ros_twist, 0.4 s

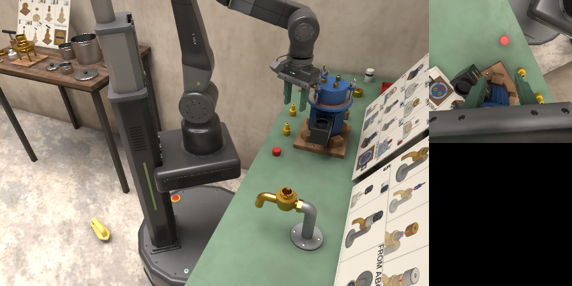R 324 -165 938, 0 0 -100, -47 88 0, 46. Base. Camera -49 -948 1459, 12 78 -61, 98 -20 -6

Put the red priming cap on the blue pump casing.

twist: {linear: {x: -0.100, y: -0.014, z: -0.197}, angular: {x: -0.01, y: -0.01, z: 0.67}}
gripper: {position: 0.046}
cmd_vel: {linear: {x: 0.000, y: 0.000}, angular: {z: 0.000}}
